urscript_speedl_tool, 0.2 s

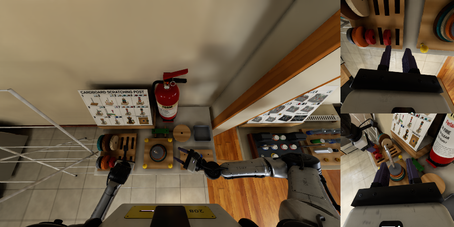R 43 630 17, -86 28 43, 44 0 90, 42. L -260 744 -28, -20 95 22, 96 24 -17, 30. Base. Head 0 69. Camera 912, 0 93 36, 100 0 0

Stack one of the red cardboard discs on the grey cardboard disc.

speedl(in_tool([0.000, 0.000, 0.000, 0.00, 0.00, 0.00]), a=5) # right
rq_move(141) # right
speedl(in_tool([-0.015, -0.071, 0.032, -0.45, -0.40, -0.42]), a=5) # left
rq_move(175) # left
set_base([0.000, 0.000, 0.00])
set_head([0.00, 0.00])
